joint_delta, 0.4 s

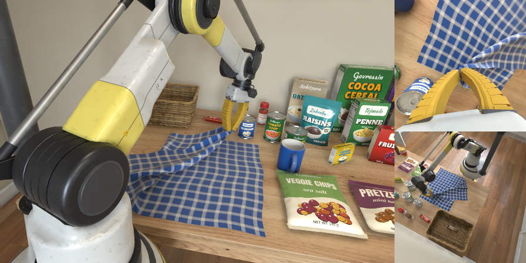R joints -25 53 120 5 101 -61, 611 297 835, -20 0 -98, -98 6 20, 2. Torso joints 41. Camera -12 -364 1284, 52 72 -46, 82 -56 5

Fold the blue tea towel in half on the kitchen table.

R539590499485508414503
